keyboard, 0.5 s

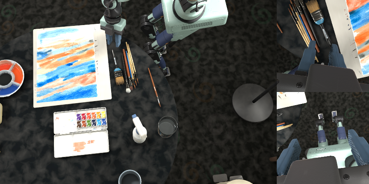R -132 950 904, 0 100 0, -11 0 99, 94. L -95 1123 628, -2 96 -29, -93 9 37, 29. Camera 1292, 1 94 33, 100 -1 0

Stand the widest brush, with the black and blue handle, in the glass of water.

L> a8 f51 w8 k5 q19 j4
